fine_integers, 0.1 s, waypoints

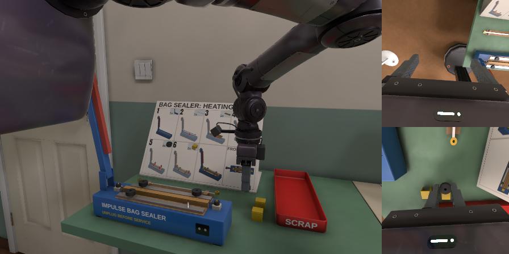R 503 -280 65, -1 0 -100, 100 7 -1, 24. L 494 288 347, 0 0 -100, 0 -100 0, 110. Base. Camera -130 -349 341, 92 33 -18, 34 -94 0
50303,-27966,6483,-21446,-22894,82,2385,49419,28819,34676,31416,7,-31,11000,0,0,0

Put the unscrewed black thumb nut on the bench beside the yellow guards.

50372,-28001,2913,-22366,-22083,112,2023,49393,28836,34739,31415,7,-18,11000,20,-7,-1
